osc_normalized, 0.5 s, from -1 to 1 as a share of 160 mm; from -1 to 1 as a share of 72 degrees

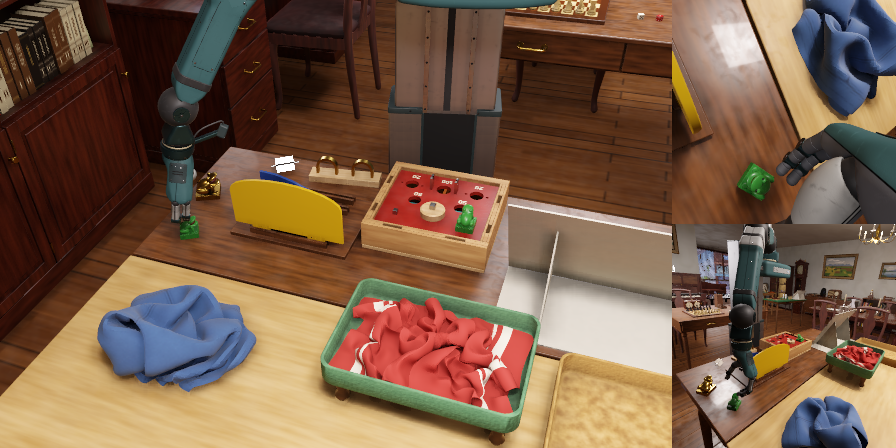R 314 -531 93, -52 -24 -82, 84 2 -54, 54, tips 15 13 124, 21 81 126, 4 81 125. Base. Camera 1458 6 972, -77 -15 -62, -15 99 -5

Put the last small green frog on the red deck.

[0.007, -0.029, -0.024, -0.070, -0.223, -0.515, -0.13, 0.000, 0.000, 0.000, 0.000, 0.000, 0.000, 0.000, 0.000, 0.000, 0.000, 0.000, 0.000]
